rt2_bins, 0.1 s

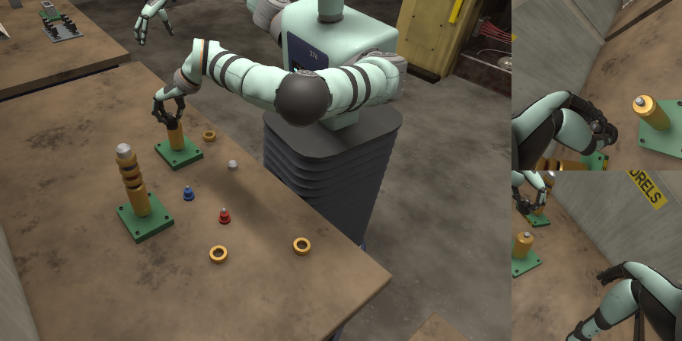R 424 -320 269, -1 0 -100, 98 20 -1, 81, tips 13 -10 103, 18 89 104, 3 89 105. L 499 -33 177, 4 -2 -100, -85 53 -5, 13, tips 12 -25 104, 21 -51 106, 4 -52 105. Base. Camera 692 733 705, -37 -63 -68, -87 50 0

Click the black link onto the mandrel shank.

0 128 128 128 128 128 128 0 128 128 128 128 128 128 128 128 128 123 113 128 128 128 127 255 128 128 128 128 128 128 128 128 128 128 128 128
